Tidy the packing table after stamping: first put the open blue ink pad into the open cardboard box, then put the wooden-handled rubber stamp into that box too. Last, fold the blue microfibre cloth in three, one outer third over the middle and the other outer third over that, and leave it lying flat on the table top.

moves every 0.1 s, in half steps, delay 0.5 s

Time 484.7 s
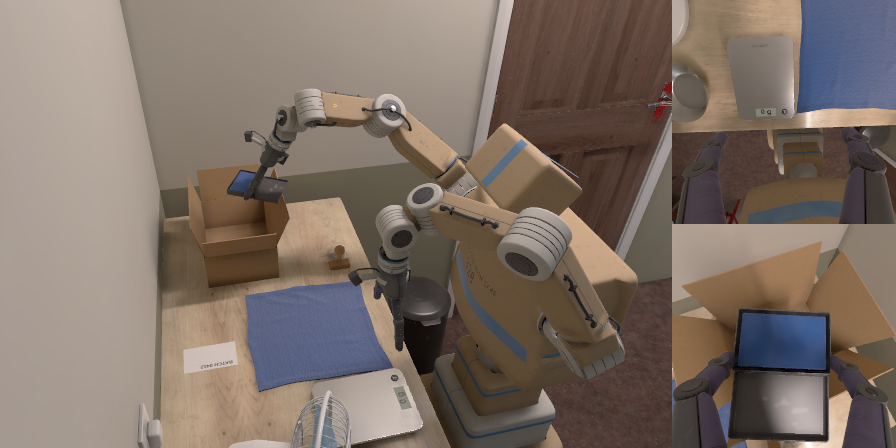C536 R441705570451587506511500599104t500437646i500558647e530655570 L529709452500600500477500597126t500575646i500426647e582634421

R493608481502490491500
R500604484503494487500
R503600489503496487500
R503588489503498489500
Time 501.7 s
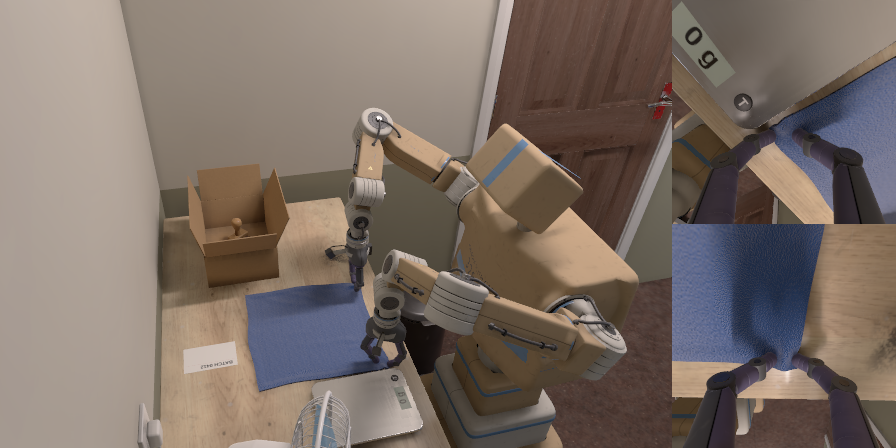C536 R516761534500600500478500598013t500485646i500515646e527666581 L531761467502600504405500530016t500517645i500485646e555667421

Rt500503501 Li500504500
Rt500504501i500499500 Li500505500
R501500498t500505500 L501500498
R499484498t500506497i500489496e506488498 L498484499i500504501
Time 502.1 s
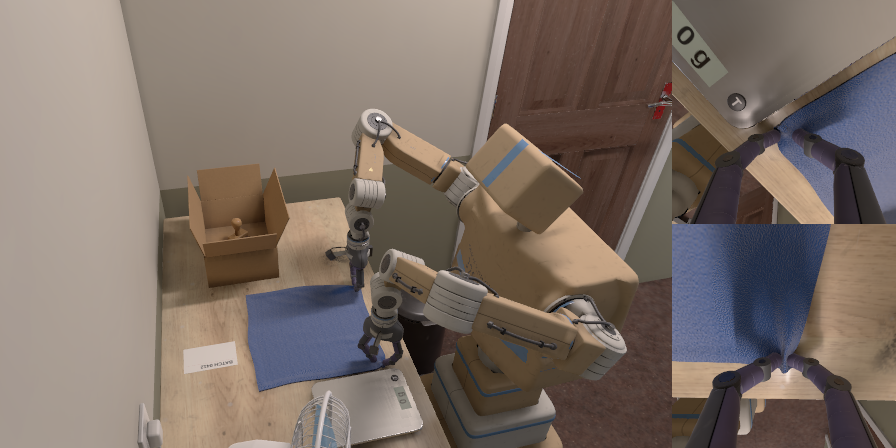C536 R517761533500600500478500598004t500490645i500511647e526666579 L529761468502600504405500530012t500518645i500489646e555667422

R493464498t500515491i500473487e513476501 L493464496502498501500i500504501
R482438496t500524485i500462476e519466501 L484438494503498503500i500505500
R471422493t500526484i500460474e520462497 L475422490505500505500t500489496i500514492
R454430490i500461474 L457428487508500506500t500478491i500527481
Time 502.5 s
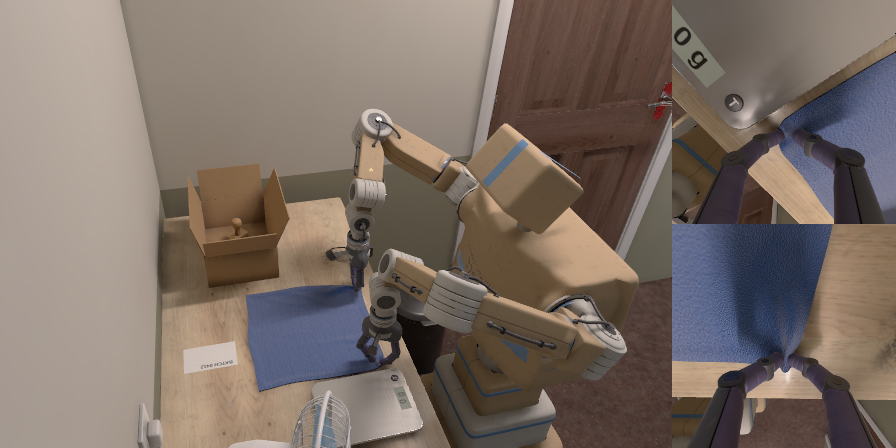C536 R517761533500600500478500598002t500493647i500512648e526665579 L529761467502600504405500530007t500518645i500494646e555667422

R434444487 L437444482510500508500t500497501i500499501
R419470485 L425472477510500508500t500499502
R415490484 L421492478513500509500t500498501
R422514486 L426514481513500509500t500495500i500495501
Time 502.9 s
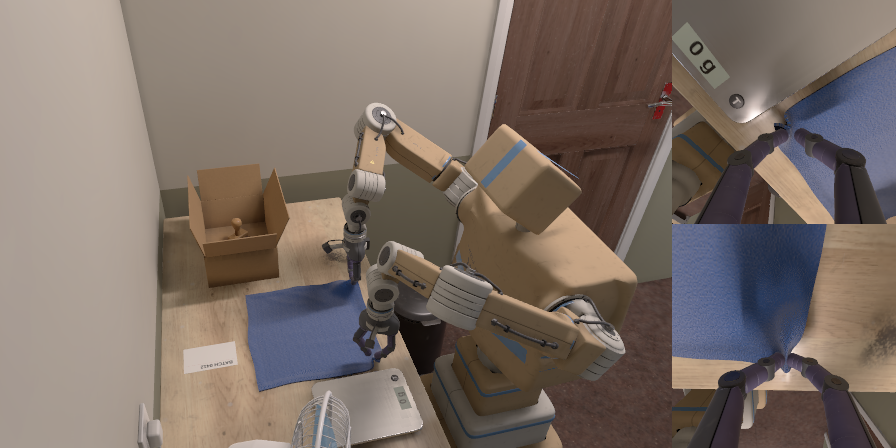C536 R513751532500600500478500598000t500493646i500510647e530659579 L525751467500600506404498529000t500518645i500501645e557662420

R430530488 L435530481511500509500t500494500
R444546491 L448548483508500508500t500494500
R458554491 L461556488506500507500t500494500
R473552493e475550476 L475550492504500505500t500494498i500507497
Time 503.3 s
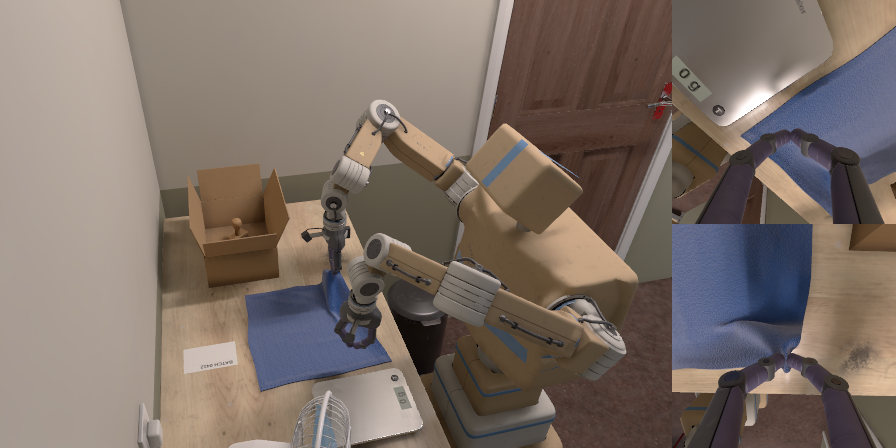C536 R497744530501600500478500598000t500493646i500510647e528657571 L510744463495599514405491529000t500515646i500500646e558661419

R482542496t500525484 L482542495504500505500t500490494i500515492
R491524498t500516490i500472483 L493524496t500496496i500508495
Rt500499497i500494495 Lt500507499i500493499
Rt500486500i500510499 Lt500514500i500482500
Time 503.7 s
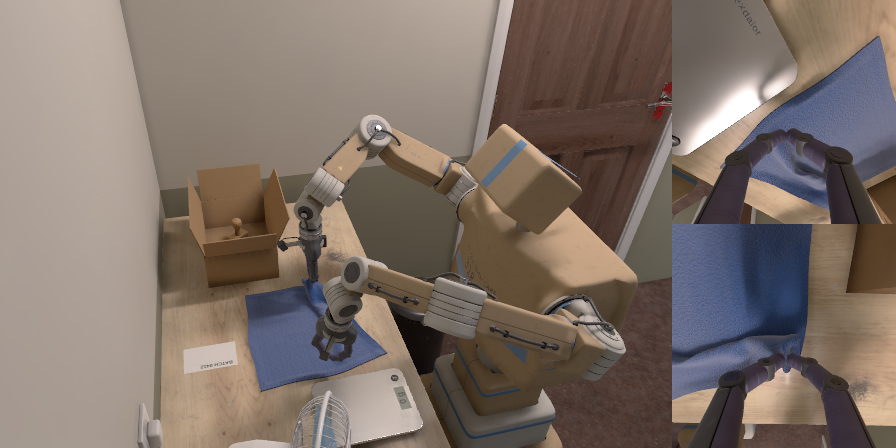C536 R484752528501600500478500598000t500493646i500510647e523664563 L498753460491597520405485528000t500509647i500495647e554670418

Rt500485501i500514500 Lt500513501i500482501
R504498499t500486501i500515501 Lt500508501
Rt500495501i500507501
Rt500499500i500501500
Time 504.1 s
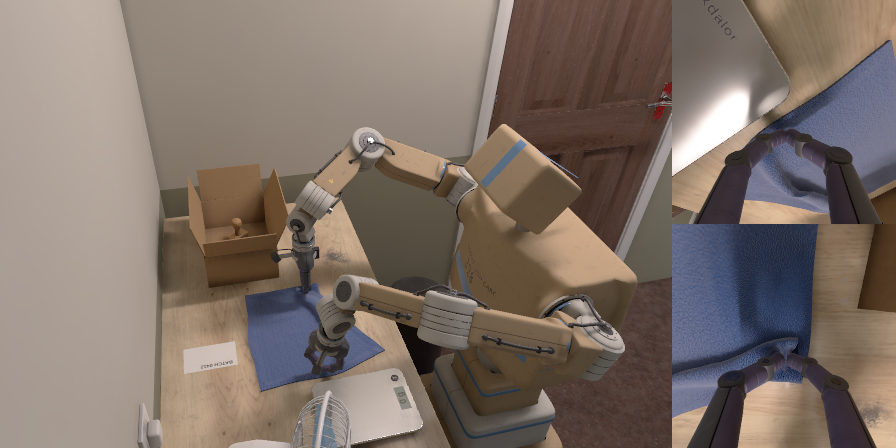C536 R481759527500600500478500598001t500492645i500509646e521669561 L495759459489597522406483528000t500510645i500496645e552674418

R504494499t500494500i500507500 L502496499t500506500i500494500
R502484499t500487500i500513500 L501486498t500513500i500486500
R499474498 L499474498t500512500
R497464497i500507500 L497462497i500492500
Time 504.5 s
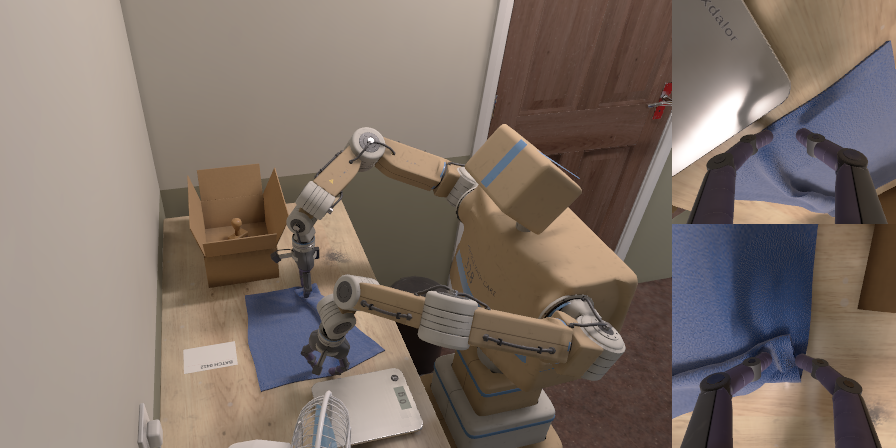C536 R481759527500600500478500598030t500476646i500523646e521669561 L496759459488597522406482528027t500523646i500479646e552674418

R495456497 L495456497
R493444498 L493444496
R489436497 L492438494
R484442494498504507500 L501446481497506503500
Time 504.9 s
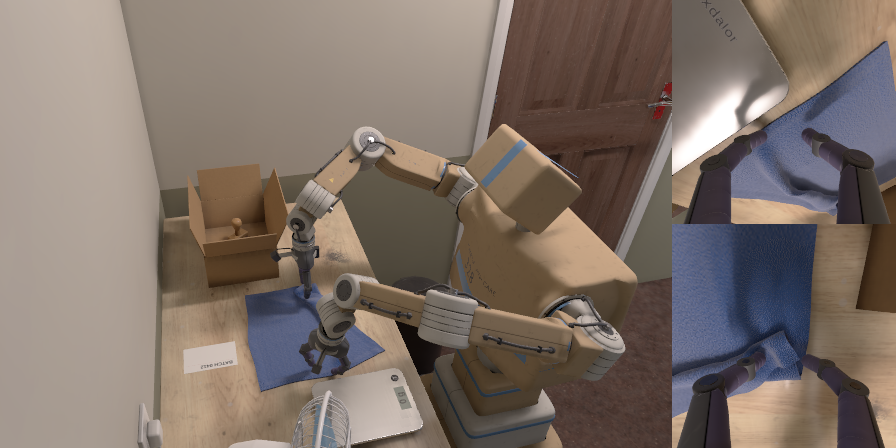C536 R481756527500600500478500598050t500466646i500533646e521668561 L495757459488597522406482528049t500534646i500468647e553673418

R479456493497508513500t500506500i500494500 L512464468491514506500t500494500i500506500
R479478493498510515500t500512500i500488500 L518486460488522509500t500488500i500512500
R478494494496510518500t500512500i500488500 L515498463487528512500t500488500i500512500
R478502494497510519500t500504499i500494499 L509502473485530512500t500493498i500511498e511480495
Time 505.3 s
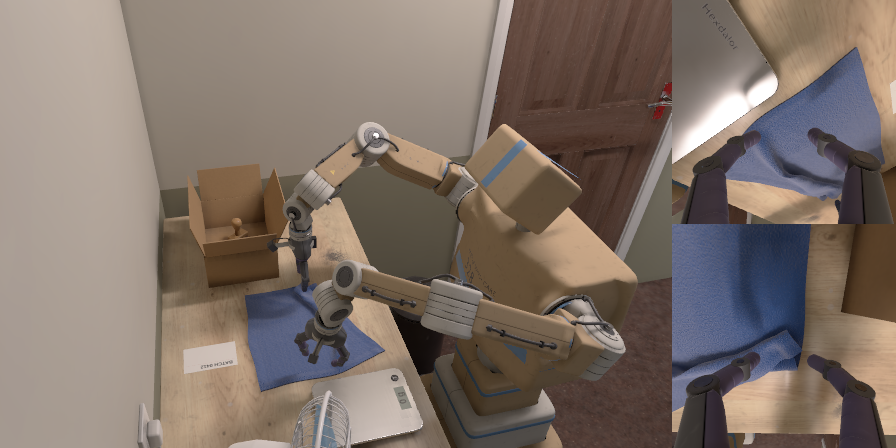C536 R479746527500600500478500598054t500464646i500535646e524663558 L493746459488597522406482528054t500536646i500465646e554668421

R478504496498512521500t500512496i500482494 L507500479483530513500t500497500i500504500
R480502495498512521500t500504499i500494499 L505496486482530511500t500492498i500510497
R480502495497510519500t500510497i500487496 L503496489482528511500t500501501i500499501
R479504493499510519500t500496502i500507503 L502496493483530513500t500501501
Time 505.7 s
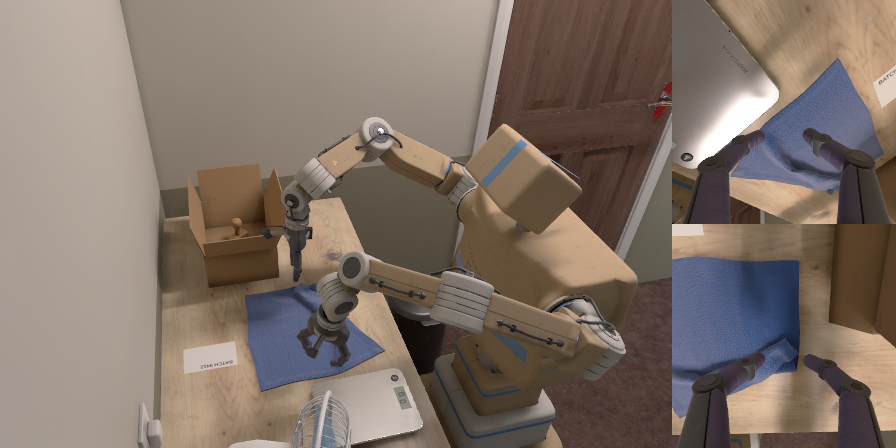C536 R474741525490599498484500599035t500474646i500526646e525661559 L495742452485597516412479543034t500526646i500474647e557662416

R479504493499510521500 L502496491483530515500t500503501e502496499
R479504493499510521500 L502496491483528515500e501498498
R480502495499512521500 L500496494485528514500e501496498
R479502493499512521500 L497496497486528516500
